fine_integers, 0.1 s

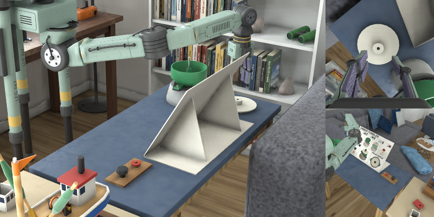R 745 397 112, -2 0 -100, -52 -85 1, 54. Base. Camera 1509 -1378 862, -48 77 -42, 85 53 1
74466,39684,11173,30159,-8530,-244,5414,0,0,0

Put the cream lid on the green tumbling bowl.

75409,40033,7973,30380,-8164,-39,5414,-8,0,0
